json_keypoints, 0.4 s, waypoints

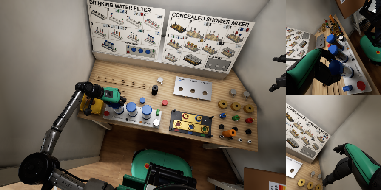R 585 -208 466, 21 0 -98, 98 0 21, 96, tips 15 -12 123, 21 106 124, 4 106 125, -13 107 122, -28 104 102. L 394 402 178, 0 2 -100, -24 97 2, 47, tips 16 -15 125, 24 -78 125, 6 -78 125, -10 -43 56, -22 -41 51. Base. Camera 204 191 1023, 30 9 -95, 25 -97 -1
{"right": {"points": [559.7, -207.4, 583.2, 527.8, -207.9, 453.8, 641.3, -207.8, 477.8], "thumb": [15.0, -12.0, 123.1], "index": [21.1, 105.7, 124.2], "middle": [4.0, 106.2, 125.3], "ring": [-12.5, 106.7, 121.6], "little": [-28.1, 104.4, 102.2]}, "left": {"points": [393.9, 399.9, 297.6, 385.8, 434.5, 178.1, 401.9, 369.2, 177.1], "thumb": [16.4, -15.3, 124.5], "index": [24.1, -77.6, 125.2], "middle": [6.0, -77.8, 125.0], "ring": [-10.1, -43.2, 55.8], "little": [-21.9, -41.5, 50.9]}, "base": [0.0, 0.0, 0.000]}

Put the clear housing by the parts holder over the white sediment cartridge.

{"right": {"points": [560.5, -207.4, 582.9, 528.4, -207.9, 453.5, 641.9, -207.8, 477.4]}, "left": {"points": [392.4, 399.8, 296.1, 410.3, 421.0, 176.4, 375.8, 381.9, 175.7], "thumb": [19.6, -56.5, 111.4], "index": [21.4, -55.5, 120.2], "middle": [5.4, -58.3, 119.1], "ring": [-10.2, -43.5, 55.6], "little": [-21.5, -41.5, 50.9]}, "base": [-0.2, 0.0, 0.000]}
